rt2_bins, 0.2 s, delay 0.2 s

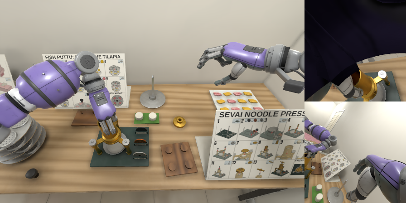R 450 -183 362, 32 38 -87, 56 66 50, 60, tips 15 10 124, 24 85 125, 7 85 125, -10 40 66. L 374 167 186, 0 0 -100, 86 51 0, 51, tips 14 -14 124, 24 -80 125, 6 -79 125, -10 -43 56. Base. Head 0 48. Camera 99 0 621, 67 0 -74, 0 -100 0

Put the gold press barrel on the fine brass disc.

0 128 128 128 128 128 128 97 128 128 128 128 128 128 128 128 128 128 128 128 128 128 127 130 128 171 108 128 129 128 128 127 128 128 127 128 128 128 128 128 128 128 128 128
